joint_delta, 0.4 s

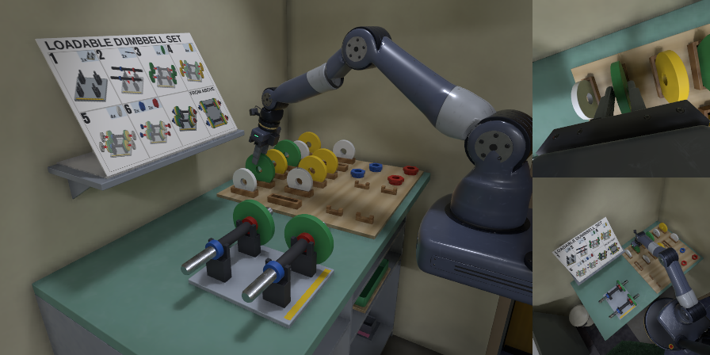R joints 9 66 46 4 49 -12, 742 -109 107, 34 0 -94, 1 -100 0, 26. Torso joints 551. Base. Camera 29 863 517, 53 -76 -37, -83 -56 -3

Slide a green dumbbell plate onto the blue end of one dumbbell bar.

R501497501501502496474 B500500500
